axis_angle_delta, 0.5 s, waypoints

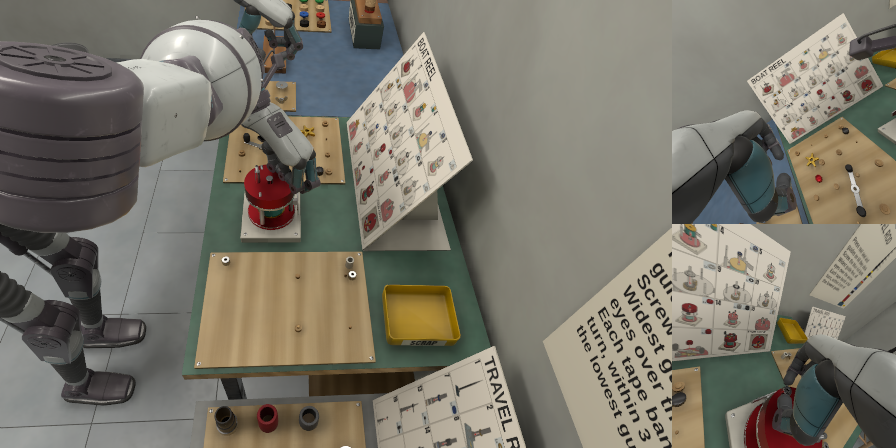R 645 -10 106, 0 0 -100, 68 -73 0, 7, tips 24 39 133, 27 78 135, 9 54 89. L 606 304 188, 0 -1 -100, -100 0 0, 13, tips 24 -35 134, 26 -81 135, 9 -54 93. Base. Camera 643 -603 728, 11 62 -78, 99 -7 8

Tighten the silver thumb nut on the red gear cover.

right position: 0.0 -0.1 0.0; rotation: 0.06 -0.05 1.00 6.3; gripper: 0.2; thumb: 0.0 0.5 0.0; index: 0.0 -0.4 0.0; middle: 0.0 0.0 0.4
left position: 0.0 0.0 0.0; rotation: 0.95 0.17 0.26 0.1; gripper: 1.3; thumb: 0.0 0.1 0.0; index: 0.0 -0.1 0.0; middle: 0.0 0.0 -0.1
base: 0.0 0.0 0.0
